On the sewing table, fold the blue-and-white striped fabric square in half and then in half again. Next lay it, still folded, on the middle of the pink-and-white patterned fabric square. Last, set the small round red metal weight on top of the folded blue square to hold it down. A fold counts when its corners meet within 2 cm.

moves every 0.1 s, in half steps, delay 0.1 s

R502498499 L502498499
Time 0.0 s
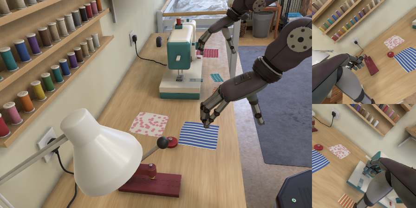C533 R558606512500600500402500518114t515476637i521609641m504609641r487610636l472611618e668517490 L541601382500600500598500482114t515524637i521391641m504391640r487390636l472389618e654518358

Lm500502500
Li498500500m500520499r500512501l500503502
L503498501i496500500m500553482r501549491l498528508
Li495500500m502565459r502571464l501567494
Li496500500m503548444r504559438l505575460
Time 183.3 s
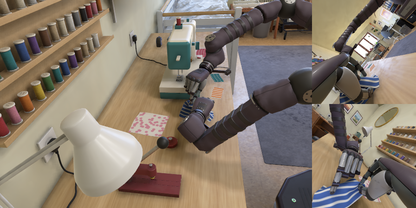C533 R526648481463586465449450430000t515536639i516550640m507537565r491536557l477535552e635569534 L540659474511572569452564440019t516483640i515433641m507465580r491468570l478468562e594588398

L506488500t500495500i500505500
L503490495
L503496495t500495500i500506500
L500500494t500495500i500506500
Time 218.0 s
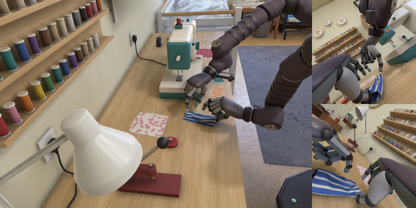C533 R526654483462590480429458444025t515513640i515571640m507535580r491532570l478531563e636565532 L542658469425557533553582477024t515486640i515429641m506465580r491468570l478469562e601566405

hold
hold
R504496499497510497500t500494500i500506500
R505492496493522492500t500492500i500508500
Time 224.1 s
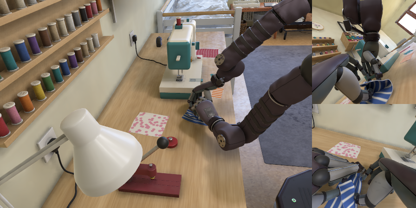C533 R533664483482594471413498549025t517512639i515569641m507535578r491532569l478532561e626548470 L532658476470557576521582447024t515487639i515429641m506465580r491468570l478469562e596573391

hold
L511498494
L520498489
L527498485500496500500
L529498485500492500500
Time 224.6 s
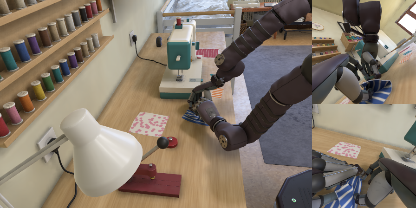C533 R533664483482594471413498549025t517512639i515569641m507535578r491532569l478532561e626548470 L535658475469557576521582447024t515487639i515429641m506465580r491468570l478469562e597571390

L529498486500486500500
L529500486500480500500
L527500487500476500500
L525500486500474500500
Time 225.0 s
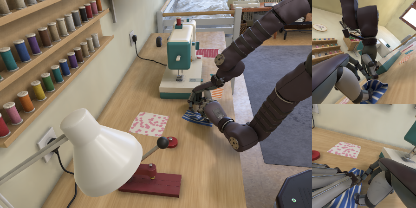C533 R533664483482594471413498549025t517512639i515569641m507535578r491532569l478532561e626548470 L539658472461557573527582450024t515487639i515429641m506465580r491468570l478469562e598567389

L519500486500474500500
L512498486500476500500
L505498482498480501500
L500500481498486501500
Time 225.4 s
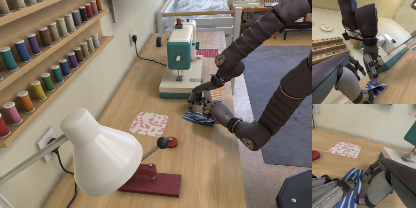C533 R533664483482594471413498549025t517512639i515569641m507535578r491532569l478532561e626548470 L541658469451557566534582454024t515487639i515429641m506465580r491468570l478469562e599565390

L500500485
L500500494500496500500
L501498497
hold
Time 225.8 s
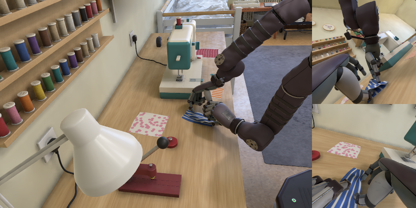C533 R533664483482594471413498549025t517512639i515569641m507535578r491532569l478532561e626548470 L541658467449557564535582455024t515487639i515429641m506465580r491468570l478469562e599565390

hold
R504488499501502502500r500500501
R507476496501504502500i500501500m500500501l500499501
R515468489499508503500t499501500r500500501
R526468481497514503500m500500502r500500501
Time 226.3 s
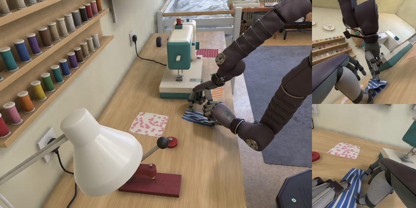C533 R534661482480594471414498551025t516513639i515570641m507535579r491532569l478531562e628546468 L541658467449557564536582455024t515487639i515429641m506465580r491468570l478469562e599565389

R538478475495524504500i500501500
R547490468493534504500
R547500468492540507500
R543506471492538507500
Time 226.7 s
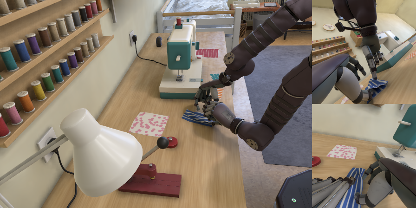C533 R540659477473592472425498566025t515513639i515571641m507535580r491532570l478531562e634542459 L541658467449557564536582455024t515487639i515429641m506465580r491468570l478469562e599565389

R532514481496530506500
R521522487499520503500e498512475
R513524494
R506522498
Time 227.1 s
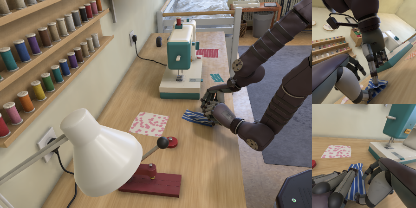C533 R544662474466591474435497576025t515513639i515571641m507535580r491532570l478531562e635543454 L541658467449557564536582455024t515487639i515429641m506465580r491468570l478469562e599565389

R504516501
R502512499
R502506499
hold
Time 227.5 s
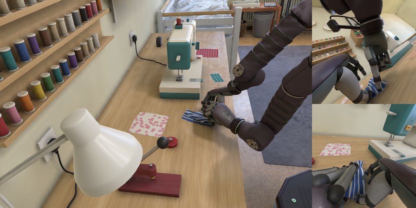C533 R544664474466591474435498576025t516513639i515571641m507535580r491532570l478531562e633544456 L541658467449557564536582455024t515487639i515429641m506465580r491468570l478469562e599565389

hold
hold
L497498505500502500500
Rt498501501 L494498508500504500500
L489496512500508500500
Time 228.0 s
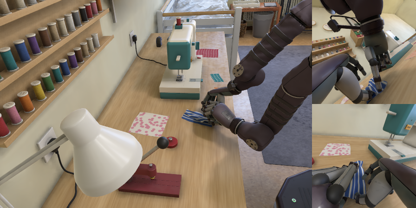C533 R544664474466591474435498576025t516513639i515571641m507535580r491532570l478531562e633544456 L540658468449557564535582455024t515487639i515429641m506465580r491468570l478469562e599565390

L488498514500510500500
Rt498501500 L484498516500510500500
L483498518500510500500
L481496521500512500500
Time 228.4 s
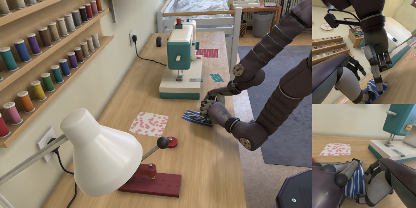C533 R544664474467591474435498576025t516513640i515571641m507535580r491532570l478531562e633544456 L537658470453557567532582453024t515487639i515429641m506465580r491468570l478469562e599567390

L481498521500512500500
L481498521500512500500
L481498519500510500500
L481498519
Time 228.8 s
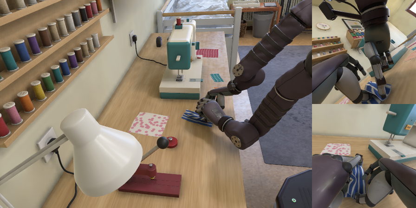C533 R544664474467591474435498576025t516513640i515571641m507535580r491532570l478531562e633544456 L534658474458557571529582451024t515487639i515429641m506465580r491468570l478469562e598569391

Rt497501499 L482496516500504500500
L488498510
L496498506
hold
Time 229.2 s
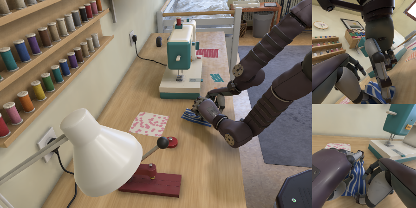C533 R544664474466591474435498576025t515513639i515571641m507535580r491532570l478531562e633544456 L532658476460557571528582450024t515487639i515429641m506465580r491468570l478469562e597570392

hold
L498498507500504500500
L494500513500508500500
L489500518500510500500
L488498521500510500500
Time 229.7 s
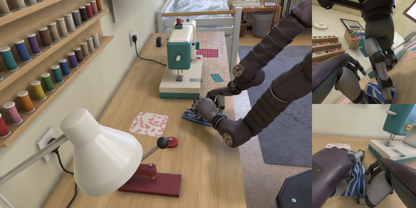C533 R544664474466591474436498576025t515513639i515571641m507535580r491532570l478531562e633544456 L531658478462557572527582449024t515487639i515429641m506465580r491468570l478469562e597572392

Rt497501501 L486498523500510500500
L486498523500512500500
L483498520501510502500
L483498518501508502500
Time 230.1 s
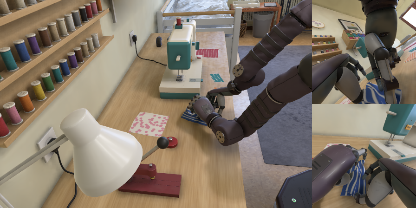C533 R544664474466591474436498576025t515513640i515571641m507535580r491532570l478531562e633543456 L528658482467557575524582448024t515487639i515429641m506465580r491468570l478469562e596575394

L482498516500506500500
L483496514500504500500
L490498509
Rt497501499
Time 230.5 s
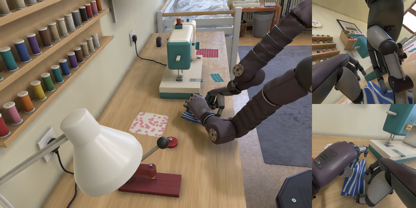C533 R544664474466591474435498576025t515513640i515571641m507535580r491532570l478531562e633543456 L525658485469557576522582447024t515487639i515429641m506465580r491468570l478469562e595578395

hold
L500496500
hold
hold
hold
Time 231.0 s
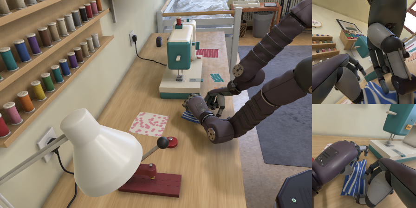C533 R544664474466591474436498576025t515513639i515571641m507535580r491532570l478531562e633544456 L525658485469557576521582447024t515487639i515429641m506465580r491468570l478469562e595578395

L494498502
Rt497501500 L489498504
L480498504500502500500
L477500501
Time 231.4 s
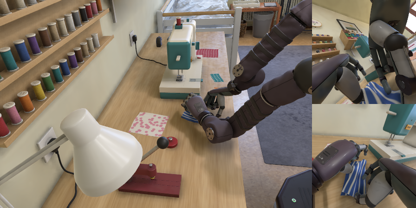C533 R544664474466591474436498576025t515513639i515571641m507535580r491532570l478531562e633544456 L523658485470557576521582447024t515487639i515429641m506465580r491468570l478469562e595580396

L475500495
L479500492
Rt497501501 L480498490
L482498489
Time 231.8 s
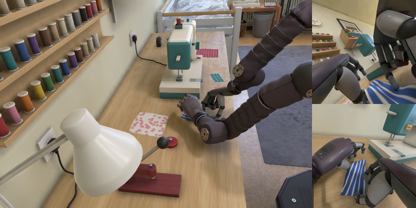C533 R544664474466591474436498576025t515513639i515571641m507535580r491532570l478531562e633544456 L519658484470557576521582447024t515487639i515429641m506465580r491468570l478469562e594583396

L487498492
hold
hold
Rt497501499
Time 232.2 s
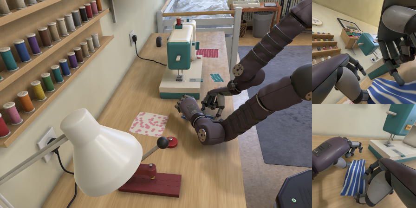C533 R544664474466591474435498576024t515514640i515571641m507535580r491532570l478531562e633543456 L517658483470557576521582447024t515487639i515429641m506465580r491468570l478469562e594584395

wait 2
L494498502
L486498502
L479500500
L474500498
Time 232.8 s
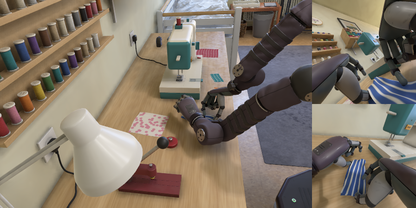C533 R544664474466591474436498576024t515513639i515571641m507535580r491532570l478531562e633544456 L515658483470557576521582447024t515487639i515429641m506465580r491468570l478469562e594585396

L472498497
L470496493
L469490487
L469484481500498500500
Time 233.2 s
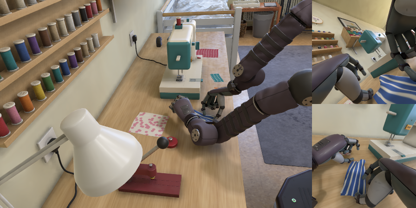C533 R544664474466591474436498576024t515513639i515571641m507535580r491532570l478531562e633544456 L509658482470557576521582447024t515487639i515429641m506465580r491468570l478469562e593589396

L476468472496496499500
L482448464491490499500
L494428454486486494500
L505420450480480490500
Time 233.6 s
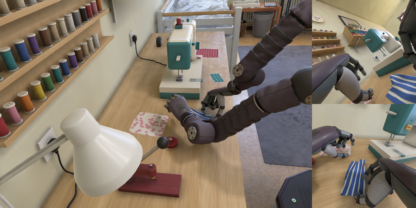C533 R544664474466591474435498576025t515513639i515571641m507535580r491532570l478531562e633543456 L505651476467561572525579444024t515487639i515429641m506465580r491468570l478469562e594581393

L514424445472474486500e544360486
L518434446467470483500
Rt498500501 L520452452469472481500
L517466461473476481500
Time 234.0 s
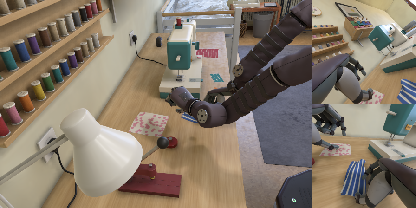C533 R544664474466591474435498576024t515514639i515571641m507535580r491532570l478531562e633544456 L507640466463575555541566438024t515487639i515429641m506465580r491468570l478469562e603558391

L512482477481484487500
hold
hold
hold
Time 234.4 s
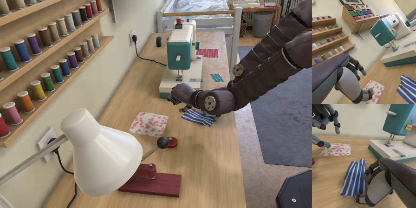C533 R544664474466591474435498576025t515513640i515571641m507535580r491532570l478531562e633544456 L508638462464581546550559436024t515487639i515429641m506465580r491468570l478469562e606552392

Rt497500499
L506496498
R503490501 L515488482497496497500
R503476501502500499500e511490494 L528480464494490494500
R499472504505498496500t499500500e509482516 L533474454493488490500
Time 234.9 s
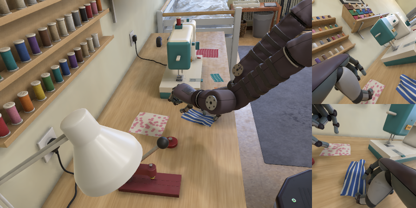C533 R544663474467591475436498576024t513514639i515571641m507535580r491532570l478531562e634543455 L510637460465582544552557436024t515487639i515429641m506465580r491468570l478469562e609548391

R492472502506494494500t502500500e503480541 L533476454493490490500
R487480504510490491500e496482566 L530480457493490490500
R484482503509488489500e493486584 L531482459493490490500
R481478506513486488500e491490602 L535476451490488488500
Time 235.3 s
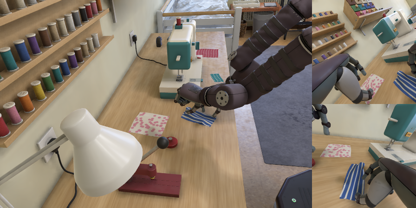C533 R543659475472594478432497574024t514514639i515571641m507535580r491532570l478531562e634540464 L516634451467586539559551438024t515487639i515429641m506465580r491468570l478469562e615540387

R472470511519482481500e487498617 L549470430486484483500
R464468513526476475500e482512613 L564464406483478480500
R461472515529474472500e477526587 L575464392480476477500
R464480512527474472500e474532557 L577468387479474475500
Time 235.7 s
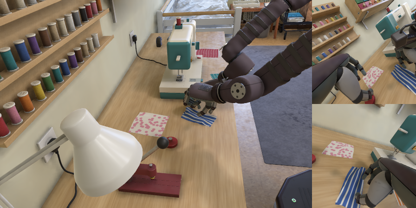C533 R537655478487599489424497564024t514514639i515571641m507535580r491532570l478531562e632540482 L526629436472592527571539441024t515487639i515429641m506465580r491468570l478469562e626529382

R471488509522478476500e475534533 L577476387479474473500
R479494507515484482500e478528517 L575482388479474473500
R489498504509490489500 L571488395479476475500
L564490406483478478500
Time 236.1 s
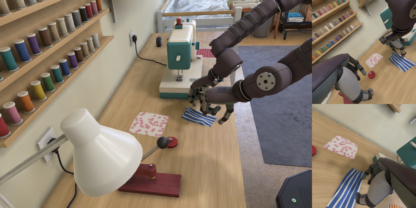C533 R534654479500600499417500556024t514514639i515571641m507535580r491532570l478531562e628545486 L539625416484598513584520450024t515487639i515429641m506465580r491468570l478469562e640521374

L553494424486482481500
R503498501 L539496444488486487500
L523498467
hold
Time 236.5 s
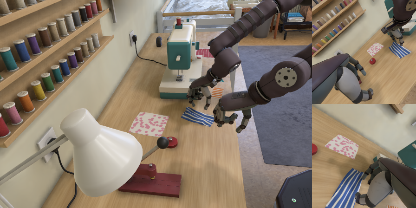C533 R533654479501600500416501555024t514514639i515571641m507535580r491532570l478531562e628545486 L547625404491600504590510457024t515487639i515429641m506465580r491468570l478469562e647518372

hold
L503500501499500498500
hold
L503498501
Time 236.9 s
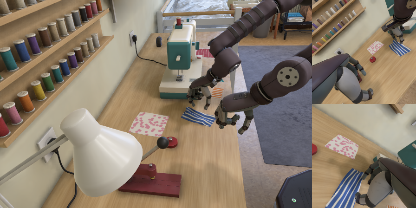C533 R533654480500600500416500555024t514514639i515571641m507535580r491532570l478531562e628545486 L547625404492600504590509457024t515487639i515429641m506465580r491468570l478469562e647518372

hold
hold
hold
Lt500506501i501492501m500499507
Lt500518502i503479502m499491530
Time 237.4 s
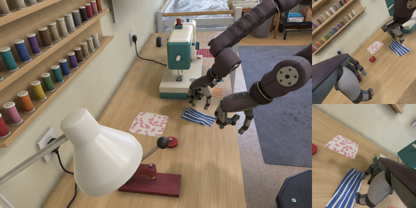C533 R533654480500600500417500555024t514514639i515571641m507535580r491532570l478531562e628545486 L547625404492600504590509457026t515488640i515428641m506465582r491468570l478469562e647518371

Lt500528501i506469501m498464552
Lt501527498i505474499m501441549
Lt500520495i503486498m504442528
Lm500460508
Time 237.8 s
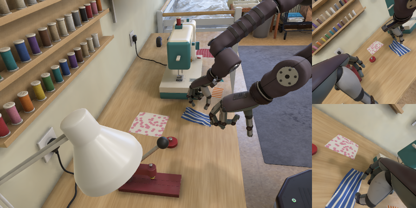C533 R533654480500600500417500555024t514514639i515571641m507535580r491532570l478531562e628545486 L547625404492600504590509457102t516519639i522394641m506411640r491468570l478469562e647518371

Lm500480500
Lt500502500m499490500
R500502500
R499520503
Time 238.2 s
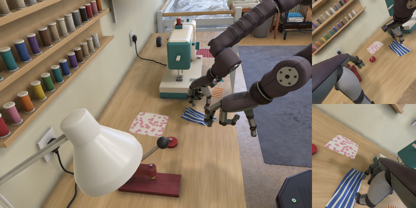C533 R533654480500600500417500555024t514514639i515571641m507535580r491532570l478531562e628545486 L547625404492600504590509457114t515525637i523391640m507391640r491468570l478469562e647518371

R497542503
R499552504
R501548502
R503534501501500502500
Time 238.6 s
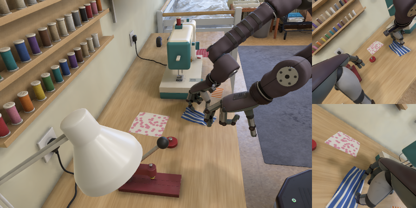C533 R533661480501600500417501555024t514514639i515571641m507535580r491532570l478531562e625550485 L547625404492600504590509457114t515525637i523391640m507391640r491468570l478469562e647518371

R503522501
R502510499
hold
hold
